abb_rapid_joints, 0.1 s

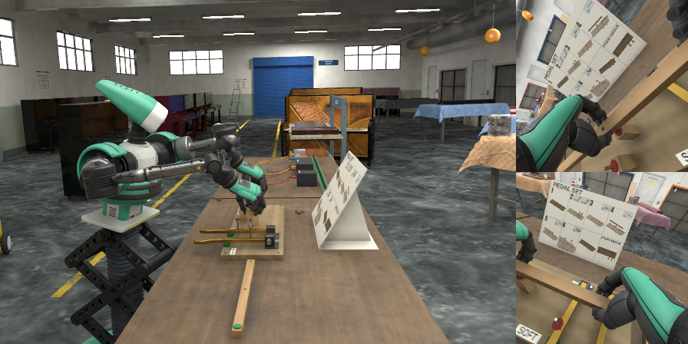R joints 108 58 -89 91 102 -53 22, 615 -184 979, -9 38 -92, 96 28 2, 16, tips 15 28 125, 24 59 126, 6 59 125, -10 43 55, -22 42 51. L joints 115 12 -93 88 63 -105 81, 557 13 982, -5 28 -96, -96 -28 -3, 16, tips 16 -31 124, 24 -62 125, 8 -62 126, -10 -43 56, -22 -42 51. Torso joints 184. Base. Camera 1121 -1558 1376, -33 93 -18, 94 33 -2
T_ROB_R: MoveAbsJ [107.6,58.2,-89.3,91.0,101.8,-52.7,21.8], vmax, fine, tool0;
T_ROB_R: g_MoveTo 16.4;
T_ROB_R: Set_thumb [14.7,27.9,124.6];
T_ROB_R: Set_index [23.6,59.2,126.0];
T_ROB_R: Set_middle [5.9,59.5,124.8];
T_ROB_R: Set_ring [-10.3,43.4,55.4];
T_ROB_R: Set_little [-22.0,41.6,50.7];
T_ROB_L: MoveAbsJ [114.5,11.9,-92.5,87.6,63.1,-104.7,80.6], vmax, fine, tool0;
T_ROB_L: g_MoveTo 15.9;
T_ROB_L: Set_thumb [15.9,-31.0,124.0];
T_ROB_L: Set_index [24.2,-61.8,124.8];
T_ROB_L: Set_middle [7.8,-62.0,125.5];
T_ROB_L: Set_ring [-10.3,-43.1,56.1];
T_ROB_L: Set_little [-22.1,-42.2,50.8];
Set_torso [184.1];
Set_base [0.0,0.0,0.0];

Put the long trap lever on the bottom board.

T_ROB_R: MoveAbsJ [108.0,58.1,-88.9,91.0,102.0,-53.3,21.9], vmax, fine, tool0;
T_ROB_R: g_MoveTo 1.4;
T_ROB_R: Set_thumb [17.1,52.8,116.4];
T_ROB_R: Set_index [21.3,44.5,120.9];
T_ROB_R: Set_middle [5.2,49.8,120.3];
T_ROB_R: Set_ring [-10.5,42.9,55.5];
T_ROB_R: Set_little [-21.5,41.6,50.7];
T_ROB_L: MoveAbsJ [115.0,11.7,-92.1,87.1,63.4,-105.1,80.1], vmax, fine, tool0;
T_ROB_L: g_MoveTo 1.3;
T_ROB_L: Set_thumb [20.4,-63.1,109.9];
T_ROB_L: Set_index [21.3,-47.2,119.2];
T_ROB_L: Set_middle [5.7,-45.8,118.2];
T_ROB_L: Set_ring [-10.6,-42.6,55.9];
T_ROB_L: Set_little [-21.6,-41.8,51.1];
Set_base [0.0,0.2,0.0];
